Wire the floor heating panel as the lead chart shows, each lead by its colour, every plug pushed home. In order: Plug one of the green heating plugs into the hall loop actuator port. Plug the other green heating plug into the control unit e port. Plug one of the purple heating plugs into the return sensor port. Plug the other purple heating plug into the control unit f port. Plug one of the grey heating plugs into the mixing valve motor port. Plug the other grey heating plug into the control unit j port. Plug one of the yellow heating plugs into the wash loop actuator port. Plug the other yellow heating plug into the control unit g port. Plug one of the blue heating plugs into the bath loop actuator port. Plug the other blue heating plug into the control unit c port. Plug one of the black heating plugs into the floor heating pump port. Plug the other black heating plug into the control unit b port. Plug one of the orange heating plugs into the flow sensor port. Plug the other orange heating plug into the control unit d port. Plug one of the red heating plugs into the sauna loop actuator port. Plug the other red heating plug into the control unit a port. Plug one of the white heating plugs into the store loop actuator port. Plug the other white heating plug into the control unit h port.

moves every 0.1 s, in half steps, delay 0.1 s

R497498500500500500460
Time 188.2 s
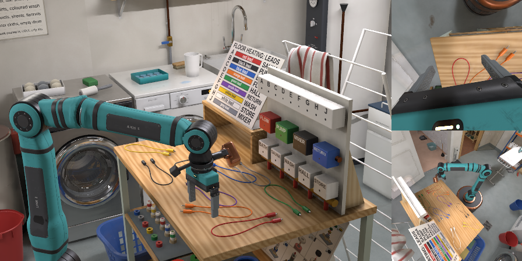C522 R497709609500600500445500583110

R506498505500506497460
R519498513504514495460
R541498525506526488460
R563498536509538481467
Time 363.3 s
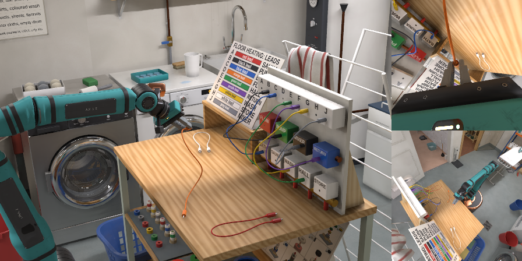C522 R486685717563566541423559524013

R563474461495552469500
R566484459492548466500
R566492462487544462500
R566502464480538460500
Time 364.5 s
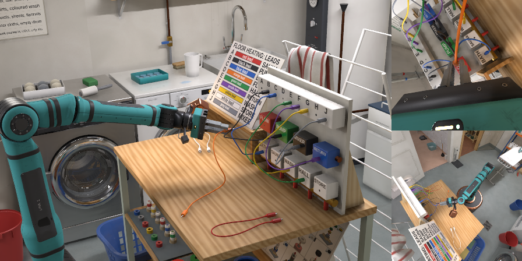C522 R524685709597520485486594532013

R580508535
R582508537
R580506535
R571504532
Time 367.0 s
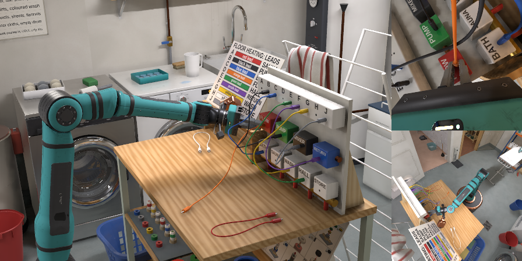C522 R555688723597519484486594531013

hold
hold
hold
R501498502500498500516
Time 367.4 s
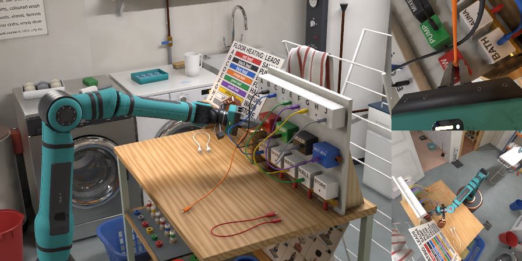C522 R555688723597519484486594531013

R500498500
hold
hold
hold
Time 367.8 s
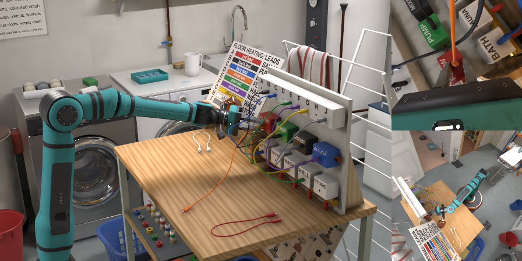C522 R556688723597519485486594531029

R483496497
R463492497
R432488488500502500500
R406484477500508503500
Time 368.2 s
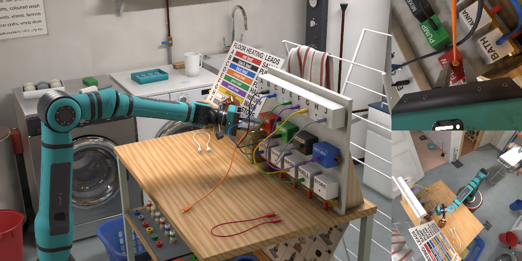C522 R554688723597519485486594531029

R390484459499518506500
R381480443497528510500
R380480434497536512500
R378478431499540516500
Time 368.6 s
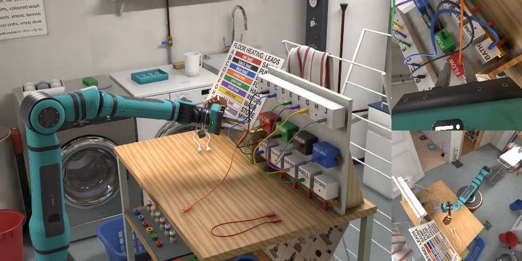C522 R536685717595521477486594531029

R387488444511540522500
R398500463532534526500
R419516470550532531500
R435528468561532532500
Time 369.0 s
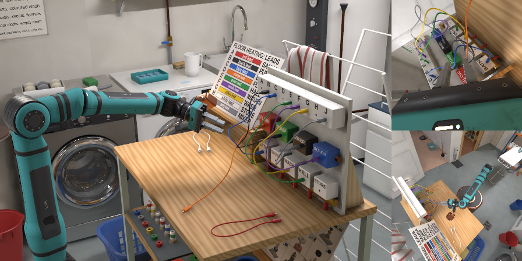C522 R518683708586530460485592537029

R449538453564534533500
R456544436562538531500
R461548420558540532500
R467550410554542533500
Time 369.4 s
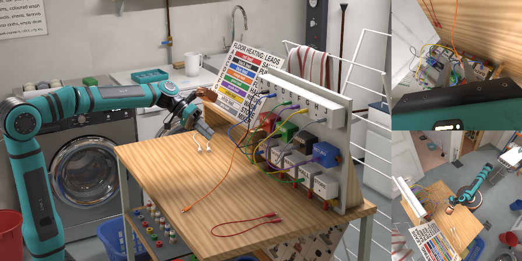C522 R507689700568562461481566573029

R471554402551542532500
R472558394548540532500
R472558387547538530500
R472556384544536530500
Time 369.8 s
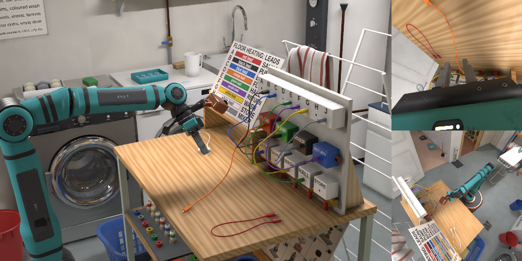C522 R502698686548582469490540591029

R476554386543532528500
R481550390539530526500
R486542403533524521500
R492530424525518517500
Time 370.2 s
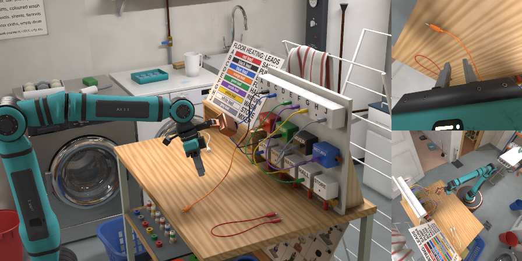C522 R497709664525596488507511599029

R496516454514510509500
R498506477
R497500492
hold
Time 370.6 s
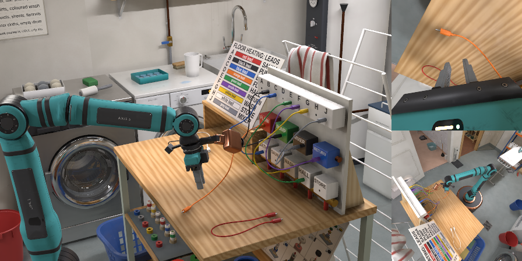C522 R496713654518598497515500599029

hold
R497496500500512500500
R496494498500526500500
R494494495499546498500
R491492494499560498500
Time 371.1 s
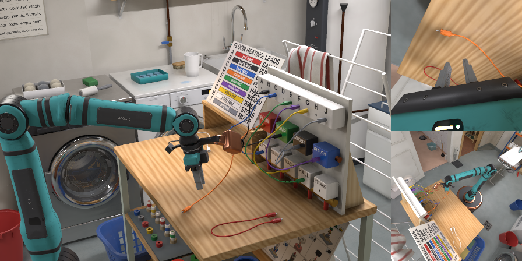C522 R496713654517598496521500598029

R489494495498572497500
R488494494498578497500
R486498495498580497500
R485498496498580497500
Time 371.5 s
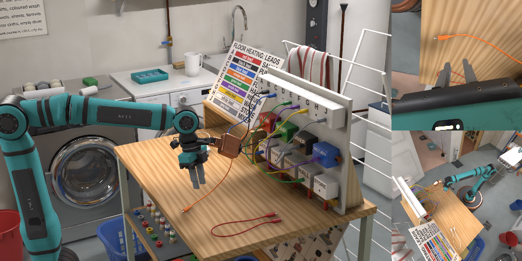C522 R495713653516598489558500582029

R483502497496580498500
R483504497497580500500
R482508496497580500500
R480510497497580500500
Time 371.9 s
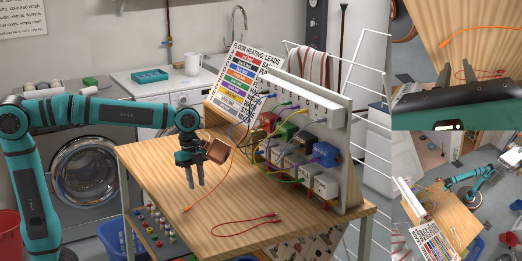C522 R493713652511598482586500550029

R479514498496580501500
R480518500496582501500
R478524501496582501500
R477526502496580501500
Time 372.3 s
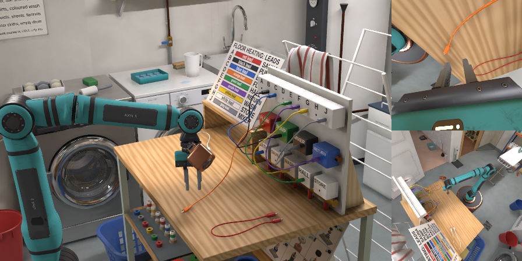C522 R489716652500597477600500498029

R476530505497576502500
R476530505497570502500
R481526504498556504500
R482518503500540503500
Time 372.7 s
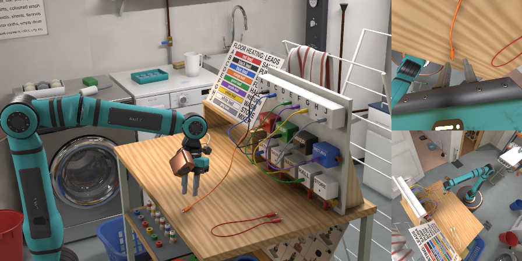C522 R486721653489597478588499453029

R488510501498522501500
hold
R497500500500502500500
hold
